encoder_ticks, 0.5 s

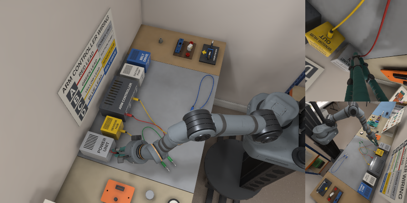R joints -61 33 60 94 65 -28 64, 697 315 854, 69 -3 -72, -72 1 -69, 16. Torso joints 772. Camera 413 615 1963, 16 -48 -86, -95 -30 -1
1358,2422,2736,3112,2783,1726,2775,16,772

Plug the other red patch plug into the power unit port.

1357,2423,2736,3113,2784,1726,2776,26,772
